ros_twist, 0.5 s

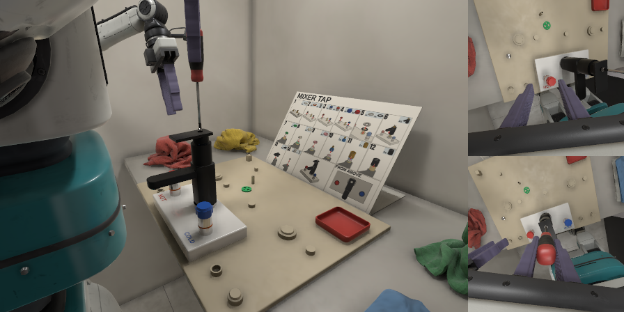R 333 99 391, -1 0 -100, -45 -89 0, 29. L 332 266 261, 0 -34 -94, 0 -94 34, 50. Base. Camera 117 -397 382, 49 79 -36, 85 -53 -2

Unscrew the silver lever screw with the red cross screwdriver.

right_twist: {linear: {x: -0.003, y: 0.001, z: 0.000}, angular: {x: 0.00, y: -0.01, z: 0.68}}
right_gripper: {position: 0.000}
left_twist: {linear: {x: 0.000, y: 0.000, z: 0.000}, angular: {x: 0.00, y: 0.00, z: 0.00}}
left_gripper: {position: 0.050}
cmd_vel: {linear: {x: 0.000, y: 0.000}, angular: {z: 0.000}}
